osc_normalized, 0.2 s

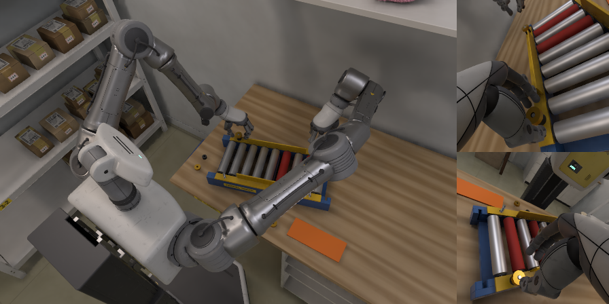R 665 -267 156, 0 0 -100, -94 34 0, 36, tips 14 24 134, 25 77 135, 7 76 135, -11 43 71. L 564 46 95, 0 1 -100, -53 85 1, 38, tips 14 -23 134, 26 -77 135, 7 -78 136, -11 -44 71. Base. Camera -41 -505 1103, 41 43 -80, 59 -80 -12

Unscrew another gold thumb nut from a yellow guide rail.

[0.000, 0.000, 0.000, 0.000, 0.000, 0.000, 0.31, 0.000, 0.000, 0.000, 0.000, 0.000, 0.000, 0.000, 0.000, 0.000, 0.000, 0.000, 0.000, -0.006, -0.008, -0.006, -0.007, 0.005, -0.478, 0.27, 0.000, 0.000, 0.000, 0.000, 0.000, 0.000, 0.000, 0.000, 0.000, 0.000, 0.000, 0.000, 0.000, 0.000, 0.000]
